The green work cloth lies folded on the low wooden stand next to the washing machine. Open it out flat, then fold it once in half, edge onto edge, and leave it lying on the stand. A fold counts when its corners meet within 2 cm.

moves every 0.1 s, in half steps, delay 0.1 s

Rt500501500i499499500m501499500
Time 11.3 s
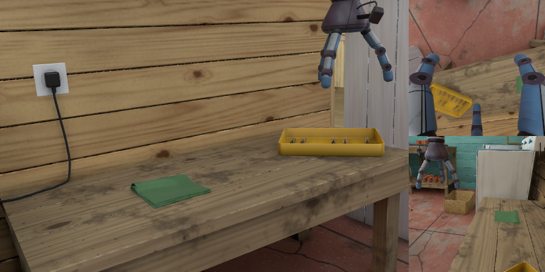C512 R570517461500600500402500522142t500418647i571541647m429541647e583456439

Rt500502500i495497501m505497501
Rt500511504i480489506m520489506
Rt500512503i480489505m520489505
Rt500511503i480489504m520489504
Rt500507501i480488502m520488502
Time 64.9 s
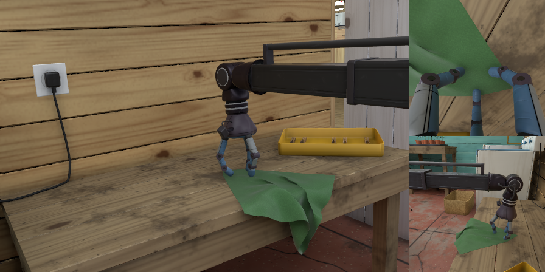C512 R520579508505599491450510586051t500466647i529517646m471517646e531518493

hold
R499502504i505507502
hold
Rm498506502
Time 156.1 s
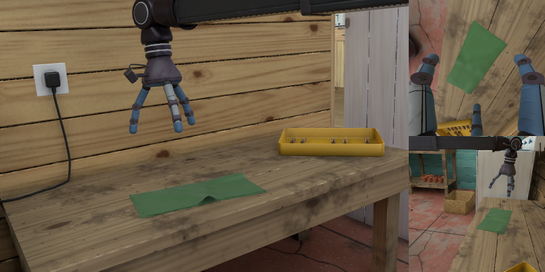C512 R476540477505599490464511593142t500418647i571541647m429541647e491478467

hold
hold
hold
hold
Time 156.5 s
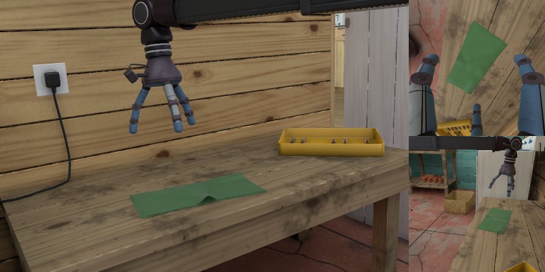C512 R476540477505599490464511593142t500418647i571541647m429541647e491478467

done
